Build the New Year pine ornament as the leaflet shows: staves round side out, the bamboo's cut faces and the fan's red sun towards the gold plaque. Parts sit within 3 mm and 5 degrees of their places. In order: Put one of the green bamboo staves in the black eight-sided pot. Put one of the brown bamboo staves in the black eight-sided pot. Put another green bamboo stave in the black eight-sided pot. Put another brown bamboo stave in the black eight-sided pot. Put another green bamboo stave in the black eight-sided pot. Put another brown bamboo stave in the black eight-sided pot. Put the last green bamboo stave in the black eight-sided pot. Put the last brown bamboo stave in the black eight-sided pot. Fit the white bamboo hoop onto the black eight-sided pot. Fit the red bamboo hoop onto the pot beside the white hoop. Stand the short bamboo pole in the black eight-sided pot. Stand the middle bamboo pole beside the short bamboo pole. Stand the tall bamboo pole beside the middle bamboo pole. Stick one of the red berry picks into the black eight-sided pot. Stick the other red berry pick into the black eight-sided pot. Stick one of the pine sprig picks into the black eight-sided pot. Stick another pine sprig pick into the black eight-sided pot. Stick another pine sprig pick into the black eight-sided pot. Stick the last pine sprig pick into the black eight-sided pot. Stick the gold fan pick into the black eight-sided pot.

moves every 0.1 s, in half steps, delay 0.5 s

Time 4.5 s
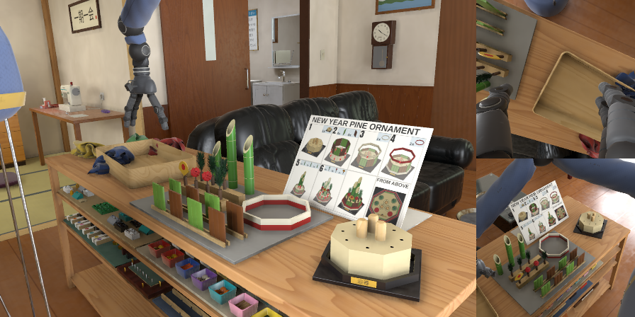C514 R410555617500600499415500552152t500408677i515590678m485590678e462414537

Re495500506
hold
Re494500505
Re494498505
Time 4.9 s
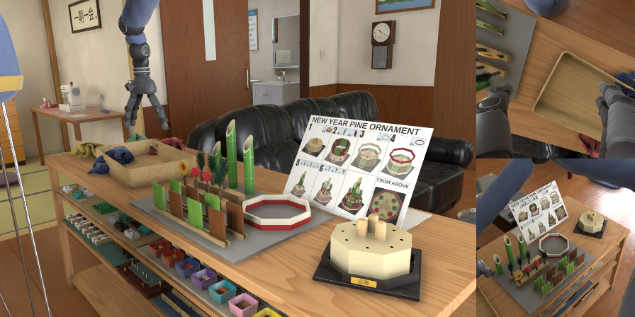C514 R410555617500600499415500552152t500408677i515590678m485590678e461412538

hold
R496496498e494502505
Re498502502
hold
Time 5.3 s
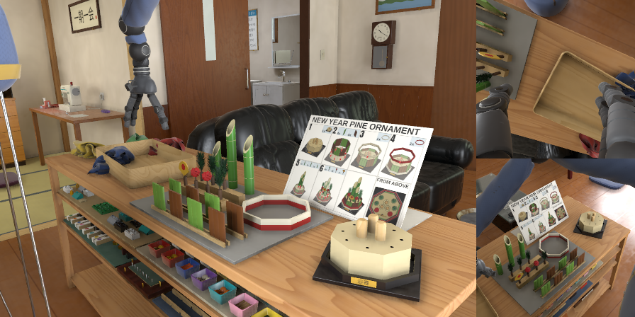C514 R410556616500600499415500552152t500408677i515590678m485590678e461411539

hold
hold
hold
hold
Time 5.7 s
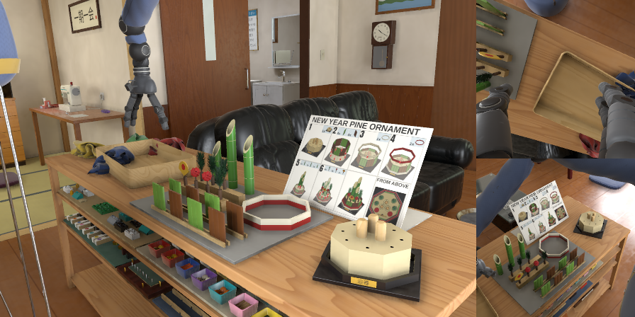C514 R410555617500600500415500552152t500408677i515590678m485590678e460409539

B499500493
B498500478
B497500460
B496499447
B496499440
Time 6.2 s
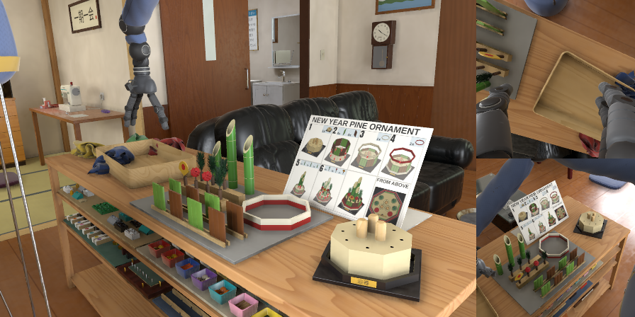C514 R410555617499600500415500552152t500408677i515590678m485590678e460410539

B496499441
B496500450
B497500465
hold
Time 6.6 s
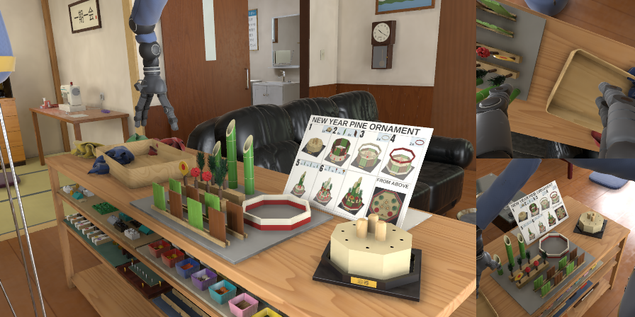C514 R424555610500600499419500559152t500408677i515590678m485590678e466409531

hold
hold
hold
hold
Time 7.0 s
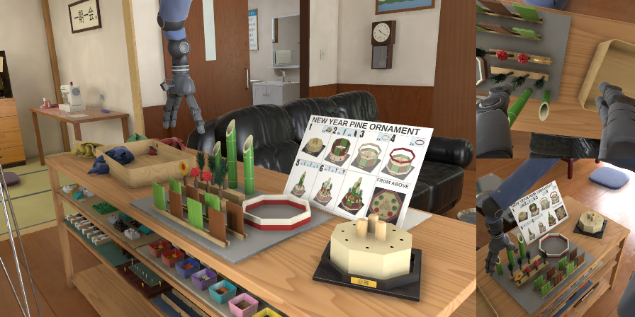C514 R452554590499600500430499572152t500408677i515590678m485590678e481410504

hold
hold
hold
R499478492500496500500t500505500i500495500m500495500
